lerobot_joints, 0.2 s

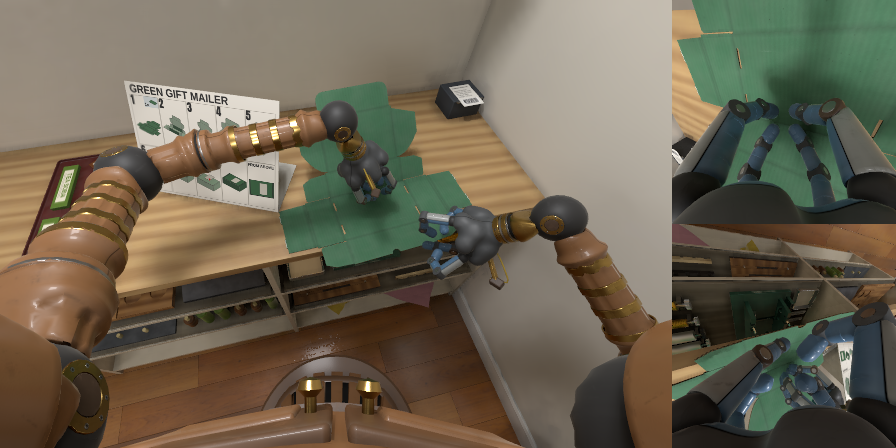R joints 103 48 -104 137 72 -80 -34, 467 -227 48, 23 57 -79, 30 73 62, 15, tips 0 0 179, 34 0 132, 0 34 132, -34 0 131. L joints 28 69 -90 104 67 -71 49, 648 -104 48, 13 -39 -91, -87 39 -29, 28, tips 0 24 179, 24 0 179, 0 -24 179, -24 0 179. Torso joints 324. Base. Head 1 57. Camera 105 -1 704, 54 1 -84, 2 -100 0
{"right_j1.pos": 102.7, "right_j2.pos": 48.2, "right_j3.pos": -103.9, "right_j4.pos": 137.1, "right_j5.pos": 72.4, "right_j6.pos": -79.8, "right_j7.pos": -33.6, "right_grip.pos": 8, "right_thumb_x.pos": 0.0, "right_thumb_y.pos": -0.3, "right_thumb_z.pos": 179.0, "right_index_x.pos": 34.1, "right_index_y.pos": 0.1, "right_index_z.pos": 132.0, "right_middle_x.pos": -0.2, "right_middle_y.pos": 34.4, "right_middle_z.pos": 132.1, "right_ring_x.pos": -34.2, "right_ring_y.pos": 0.0, "right_ring_z.pos": 131.4, "left_j1.pos": 27.6, "left_j2.pos": 68.7, "left_j3.pos": -90.4, "left_j4.pos": 104.2, "left_j5.pos": 67.1, "left_j6.pos": -70.8, "left_j7.pos": 49.2, "left_grip.pos": 14, "left_thumb_x.pos": 0.0, "left_thumb_y.pos": 23.8, "left_thumb_z.pos": 178.7, "left_index_x.pos": 23.6, "left_index_y.pos": -0.3, "left_index_z.pos": 178.7, "left_middle_x.pos": 0.0, "left_middle_y.pos": -23.6, "left_middle_z.pos": 179.0, "left_ring_x.pos": -24.0, "left_ring_y.pos": 0.0, "left_ring_z.pos": 179.1, "t1.pos": 323.8, "forward.pos": 0.0, "left.pos": 0.0, "turn_left.pos": 0.0, "pan.pos": 1.2, "tilt.pos": 57.3}

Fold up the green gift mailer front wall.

{"right_j1.pos": 102.8, "right_j2.pos": 50.2, "right_j3.pos": -106.6, "right_j4.pos": 135.9, "right_j5.pos": 72.0, "right_j6.pos": -76.2, "right_j7.pos": -34.5, "right_grip.pos": 8, "right_thumb_x.pos": 0.0, "right_thumb_y.pos": -1.0, "right_thumb_z.pos": 179.2, "right_index_x.pos": 34.1, "right_index_y.pos": 0.1, "right_index_z.pos": 132.2, "right_middle_x.pos": -0.1, "right_middle_y.pos": 34.2, "right_middle_z.pos": 131.9, "right_ring_x.pos": -34.1, "right_ring_y.pos": -0.3, "right_ring_z.pos": 132.4, "left_j1.pos": 27.7, "left_j2.pos": 67.7, "left_j3.pos": -91.2, "left_j4.pos": 103.2, "left_j5.pos": 66.3, "left_j6.pos": -69.8, "left_j7.pos": 48.3, "left_grip.pos": 14, "left_thumb_x.pos": 0.0, "left_thumb_y.pos": 24.1, "left_thumb_z.pos": 179.2, "left_index_x.pos": 23.9, "left_index_y.pos": -0.3, "left_index_z.pos": 178.8, "left_middle_x.pos": 0.0, "left_middle_y.pos": -23.6, "left_middle_z.pos": 179.1, "left_ring_x.pos": -24.2, "left_ring_y.pos": 0.0, "left_ring_z.pos": 179.2, "t1.pos": 323.9, "forward.pos": -0.1, "left.pos": -0.2, "turn_left.pos": 0.0, "pan.pos": 1.1, "tilt.pos": 57.3}
